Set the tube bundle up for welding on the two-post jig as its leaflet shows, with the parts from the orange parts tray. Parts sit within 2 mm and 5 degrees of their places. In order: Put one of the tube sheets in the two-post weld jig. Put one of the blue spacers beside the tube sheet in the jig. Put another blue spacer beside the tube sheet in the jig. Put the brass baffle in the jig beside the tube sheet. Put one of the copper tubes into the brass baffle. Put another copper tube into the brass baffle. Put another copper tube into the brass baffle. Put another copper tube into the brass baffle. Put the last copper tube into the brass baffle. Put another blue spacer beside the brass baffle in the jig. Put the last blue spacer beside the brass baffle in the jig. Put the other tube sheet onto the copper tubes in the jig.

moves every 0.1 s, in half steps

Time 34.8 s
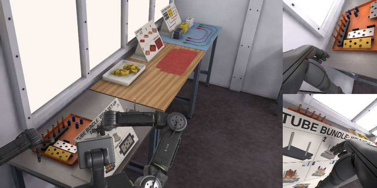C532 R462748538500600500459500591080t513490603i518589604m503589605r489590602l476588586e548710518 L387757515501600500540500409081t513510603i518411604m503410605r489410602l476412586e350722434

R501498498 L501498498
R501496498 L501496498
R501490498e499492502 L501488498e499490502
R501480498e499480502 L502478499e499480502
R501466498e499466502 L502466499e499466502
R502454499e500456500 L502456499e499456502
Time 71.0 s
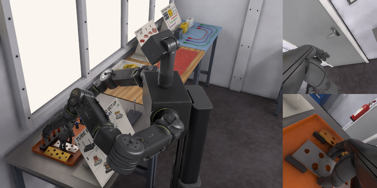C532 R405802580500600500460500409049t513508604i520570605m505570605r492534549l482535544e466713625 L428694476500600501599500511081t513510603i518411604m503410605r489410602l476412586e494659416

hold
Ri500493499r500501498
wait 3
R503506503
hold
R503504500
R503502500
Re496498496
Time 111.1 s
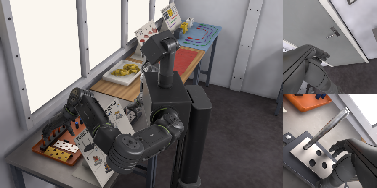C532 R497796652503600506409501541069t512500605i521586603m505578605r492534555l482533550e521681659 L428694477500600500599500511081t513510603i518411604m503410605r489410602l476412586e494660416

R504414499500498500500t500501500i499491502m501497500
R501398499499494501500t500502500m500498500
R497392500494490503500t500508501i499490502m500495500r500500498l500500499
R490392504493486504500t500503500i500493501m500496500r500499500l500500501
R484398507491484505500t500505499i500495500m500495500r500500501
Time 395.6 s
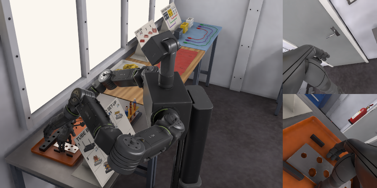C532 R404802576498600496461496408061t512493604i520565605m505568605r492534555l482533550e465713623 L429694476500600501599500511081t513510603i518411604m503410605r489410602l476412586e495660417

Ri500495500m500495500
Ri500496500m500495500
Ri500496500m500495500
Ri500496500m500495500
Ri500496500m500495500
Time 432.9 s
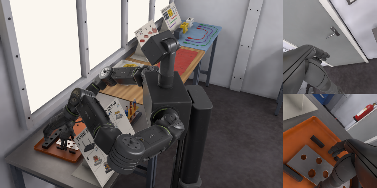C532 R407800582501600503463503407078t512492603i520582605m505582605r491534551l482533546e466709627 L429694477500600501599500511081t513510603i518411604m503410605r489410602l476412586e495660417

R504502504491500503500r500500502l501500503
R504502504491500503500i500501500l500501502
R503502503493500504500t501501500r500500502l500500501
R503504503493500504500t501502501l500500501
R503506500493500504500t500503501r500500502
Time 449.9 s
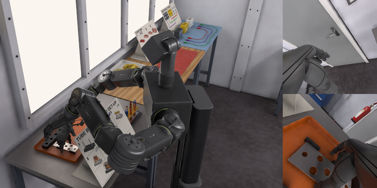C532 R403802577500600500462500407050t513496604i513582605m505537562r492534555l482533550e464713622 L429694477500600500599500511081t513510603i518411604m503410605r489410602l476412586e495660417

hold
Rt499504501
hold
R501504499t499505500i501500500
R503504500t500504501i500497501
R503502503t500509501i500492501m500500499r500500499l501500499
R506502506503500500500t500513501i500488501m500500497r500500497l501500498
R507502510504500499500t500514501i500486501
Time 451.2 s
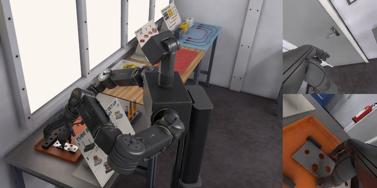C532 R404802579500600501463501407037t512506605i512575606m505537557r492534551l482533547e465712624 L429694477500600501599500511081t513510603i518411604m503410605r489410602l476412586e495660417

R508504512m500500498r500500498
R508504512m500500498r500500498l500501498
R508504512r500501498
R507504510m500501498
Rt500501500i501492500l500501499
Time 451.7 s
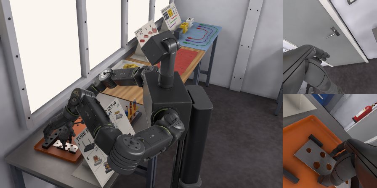C532 R405802581500600501463501407033t513510605i513575606m505537553r492534548l482534544e465712625 L429694476500600501599500511081t513510603i518411604m503410605r489410602l476412586e495660417

R506506506i501493500r499501499
R504510504l500501499
R504512504
Rr500501499
hold
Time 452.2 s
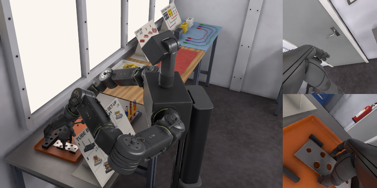C532 R405802581500600501463501407033t513510605i512575605m505538553r491536547l482535543e465712625 L429694476500600501599500511081t513510603i518411604m503410605r489410602l476412586e495660417

hold
R504506504i500494500
R503504503i500498500
R501500501t500500501i500501501
R499498499t500491499i500505499m500499510r500498509l501498507
R500498497500500500500t501487498i500505498
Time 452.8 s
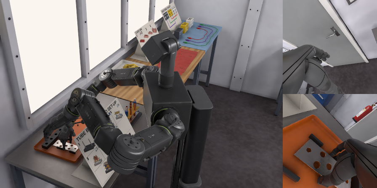C532 R405802581501600502463502407037t513507605i512577605m505536557r492534551l482534546e465712625 L429694477500600501599500511081t513510603i518411604m503410605r489410602l476412586e495660417

R500498497t500491499i500502499
Rt500494499i500502499r500500502
Rt498498499r500500501
hold
hold
Rt501500500
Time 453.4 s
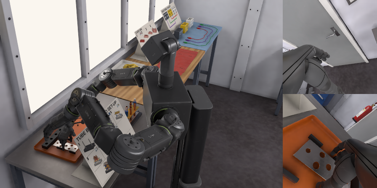C532 R405801581501600501463501407047t512499603i512580604m505537563r492534556l483533550e465712625 L429694477500600501599500511081t513510603i518411604m503410605r489410602l476412586e495660417

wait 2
R504498504t500496501i500504501
R507498510
R507500513500502500500
R507500510i500500501
R505502509
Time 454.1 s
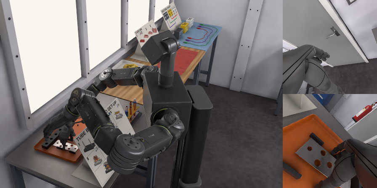C532 R405802583501600501462501407053t512495604i512585605m505537563r492534556l483533550e466712626 L429694477500600501599500511081t513510603i518411604m503410605r489410602l476412586e495660417

hold
R503504503
R503506500
R504506502
Ri501498500
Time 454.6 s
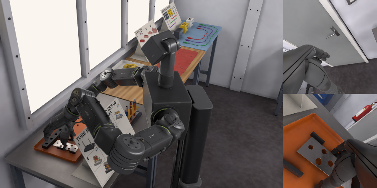C532 R406802583501600501462501407053t512495604i512585605m505537563r492534556l483533550e466712626 L429694477500600501599500511081t513510603i518411604m503410605r489410602l476412586e495660417

R504504504t501500500
hold
Ri501497501
Rt501499500i501496501
hold
Ri501495501
R504504502504500499500i500494502
hold
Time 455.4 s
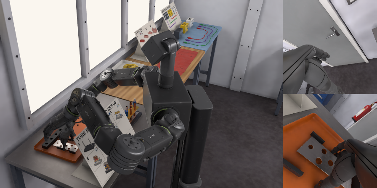C532 R406802583500600501462501407054t513495604i513586604m505537563r492534556l483533550e466712626 L429694476500600501599500511081t513510603i518411604m503410605r489410602l476412586e495660417

R504504502506500497500
Ri500493502
Ri501493502
Ri501492502
Rt499500500
Rt499504499i500492499
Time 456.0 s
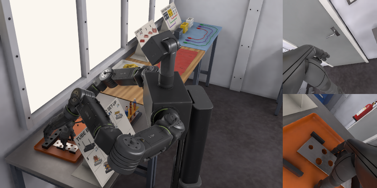C532 R406802583501600502462503408054t513494604i512586605m505537563r492534556l483533550e466712626 L429694476500600501599500511081t513510603i518411604m503410605r489410602l476412586e495660417

Rt499509494i500487491
Rt500512488i500485488
R503504503t500511487i500488492
Rt501511491i500505506
Rt501507498i500505508
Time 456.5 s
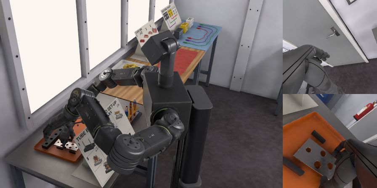C532 R406803584502600503462504408033t513509592i512574597m505537563r492534556l483533550e466712625 L429694477500600501599500511081t513510603i518411604m503410605r489410602l476412586e495660417

Rt500501501i501493496m500500499r500500499l500500499
Rt500500501i502488490m500500497r500500497l500500498
Rt500500501
Ri501496497m500500497l500500498
Rt500503499i500496498m500500497r500500498l500500498
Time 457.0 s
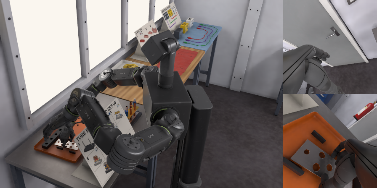C532 R406803584502600503462504408026t513512593i514565592m505537560r492534553l482533548e466712625 L429694477500600501599500511081t513510603i518411604m503410605r489410602l476412586e495660417

Rt500505497r500500498
Rt500500498i500498500m500500504r500500503l500500503
Rt500502499
Rt500500499i500498500m500500504r500500503l500500503
Rt500500499i500499500
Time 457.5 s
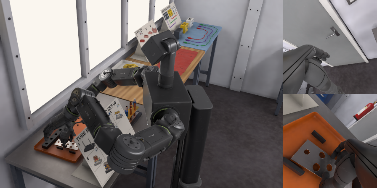C532 R406803584502600504462504408021t513515591i514562592m505537562r492534555l482533550e466712625 L429694477500600501599500511081t513510603i518411604m503410605r489410602l476412586e495660417

Rt500500499i500499500
Rt501501500i500501500
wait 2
R503488500
R503480500
R503472500500508500500
R503470500499518501500
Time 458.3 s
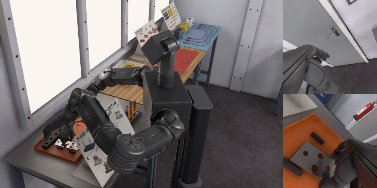C532 R406801584502600504461504408020t514517590i514562591m505537562r492534555l482533550e466710626 L429694477500600501599500511081t513510603i518411604m503410605r489410602l476412586e495660417

R503472500499530501500
R500478500499536501500
R500484500499540501500
R497488500499542501500
R497490500499544501500
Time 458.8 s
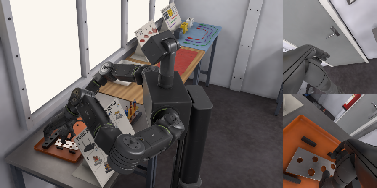C532 R406797584501600502441503420020t514517590i514562591m505537562r492534555l482533550e465702629 L429694477500600500599500511081t513510603i518411604m503410605r489410602l476412586e495660417

R497490500497542503500
R496490501497542503500
R494490503497542503500e464446459
R493492504499542501500e473466468
R491496508501542501500
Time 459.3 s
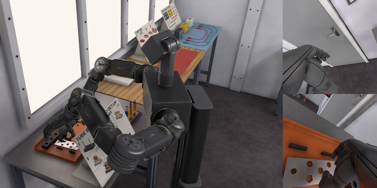C532 R404795584500600499420500440020t514517590i514562591m505537562r492534555l482533550e459692624 L429694477500600500599500511081t513510603i518411604m503410605r489410602l476412586e495660417

R495500510501534501500
R498498507501526501500
R500498503
hold
hold
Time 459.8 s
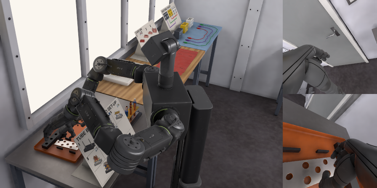C532 R403795585499600500411499454020t514517590i514562591m505537562r492534555l482533550e458691622 L429694477500600500599500511081t513510603i518411604m503410605r489410602l476412586e495660417

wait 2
Rt500500501i500500501
Rt500497506i499505507
Rt500489512i498514512
Rt501481513i499523511
Rt501478508
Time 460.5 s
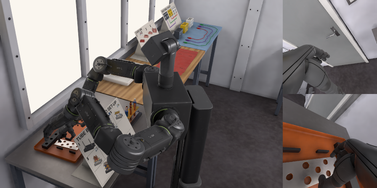C532 R403795585499600500411500455037t514507602i512576603m505537562r492534555l482533550e458691622 L429694477500600501599500511081t513510603i518411604m503410605r489410602l476412586e495660417

Rt500484502
Rt498492499i501502500
Rt498496499i501503500
Ri500503499
Rt499500500i500499500
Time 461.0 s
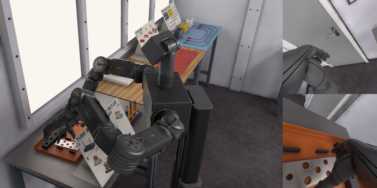C532 R403795585499600500411500455059t513491604i513588604m505537562r492534555l482533550e458691622 L429694477500600501599500511081t513510603i518411604m503410605r489410602l476412586e495660417

R500498500500504500500t500508501i500494501
R500500500500512500500t500504501i500494500
R497500500499520501500t500508501i500492500
R496500501500530503500t500510500i500493499e500510497
R494500503500536506500t500511500i500491499
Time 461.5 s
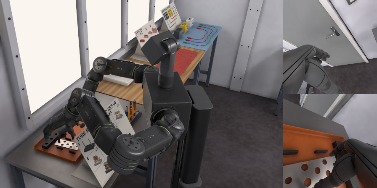C532 R402795585499600500407499463044t513499605i513576606m505537562r492534555l482533550e458691622 L429694477500600501599500511081t513510603i518411604m503410605r489410602l476412586e495660417

R493500504500540506500t500510500i500497500e504518502
R493500504500540506500t500503500i500496500e504522502
R493500504500540506500t500503500e506526503
R493502504500540506500t500501500i500496500e506530503
R493502504500542506500t500506500i500492500m500500498r500500498l500500498e507532502
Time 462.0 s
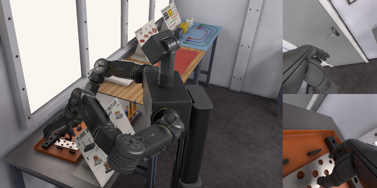C532 R400796586495600500401495489032t513508605i513569605m505537562r492534555l482533550e459695623 L429694477500600501599500511081t513510603i518411604m503410605r489410602l476412586e495660416

R493502504500542506500t500498500i499500500m501500500r500500501l500499500e507536502
R493500504500542506500t500500499i500502500m500500501r500500501l500500501e507536499
R493500504500540506500t500498500m500500501l500500501e507538496
R491500503498540504500e507538493
R494500503500534503500
